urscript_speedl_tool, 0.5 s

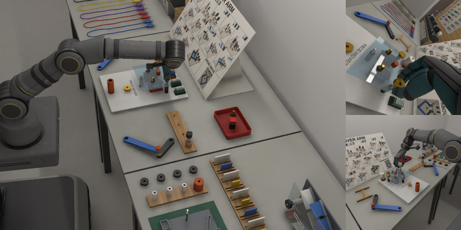R 18 1052 1243, 0 100 0, -7 0 100, 19, tips 13 22 105, 18 53 105, 4 54 105. Camera 1134, 3 71 71, 100 -4 0

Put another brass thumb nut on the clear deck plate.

speedl(in_tool([-0.002, 0.002, 0.014, 0.00, 0.00, 0.00]), a=5)
rq_move(243)
set_thumb([0.000, 0.000, 0.000])
set_index([0.000, 0.000, 0.000])
set_middle([0.000, 0.000, 0.000])
